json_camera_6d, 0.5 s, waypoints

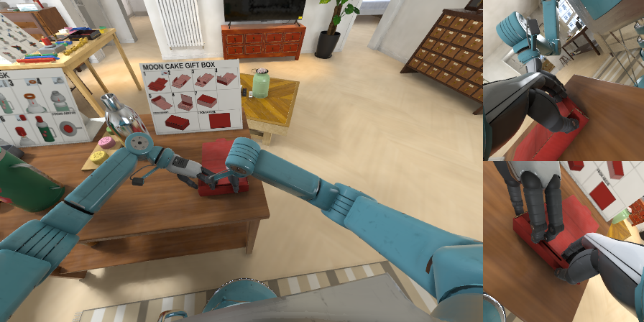R -22 93 562, 5 82 58, -20 -56 81, 13, tips 15 39 123, 21 67 125, 4 66 125. L -128 84 548, 34 63 70, -93 10 35, 53, tips 15 -13 124, 21 -80 126, 4 -81 125. Base. Camera 1285, 0 -64 -77
{"right": {"position": [-0.022, 0.093, 0.562], "rotation": [-0.978, 0.160, -0.135, -0.202, -0.556, 0.806], "gripper": 0.013, "thumb": [0.015, 0.039, 0.123], "index": [0.021, 0.067, 0.125], "middle": [0.004, 0.066, 0.125]}, "left": {"position": [-0.128, 0.084, 0.548], "rotation": [-0.151, 0.770, -0.620, -0.929, 0.103, 0.354], "gripper": 0.053, "thumb": [0.015, -0.013, 0.124], "index": [0.021, -0.080, 0.126], "middle": [0.004, -0.081, 0.125]}, "base": [0.000, 0.000, 0.000]}

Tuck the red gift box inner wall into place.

{"right": {"position": [-0.022, 0.093, 0.562], "rotation": [-0.978, 0.160, -0.136, -0.204, -0.554, 0.807], "gripper": 0.000, "thumb": [0.017, 0.049, 0.120], "index": [0.021, 0.057, 0.122], "middle": [0.004, 0.062, 0.123]}, "left": {"position": [-0.143, 0.065, 0.526], "rotation": [-0.157, 0.765, -0.625, -0.928, 0.101, 0.357], "gripper": 0.052, "thumb": [0.016, -0.013, 0.124], "index": [0.021, -0.080, 0.125], "middle": [0.004, -0.080, 0.126]}, "base": [0.000, 0.000, 0.000]}
